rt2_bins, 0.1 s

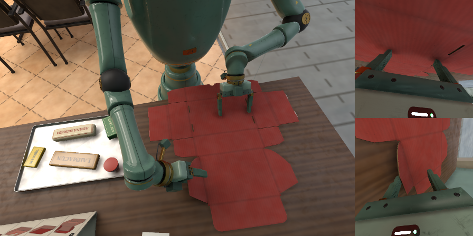R 609 -153 869, 14 67 -73, 14 72 68, 68. L 402 107 818, 58 -12 -80, 21 98 0, 110. Base. Camera 729 -217 1482, -49 12 -86, 31 95 -5

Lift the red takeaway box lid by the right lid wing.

0 128 126 126 131 127 128 113 128 128 128 128 128 128 0 128 128 128
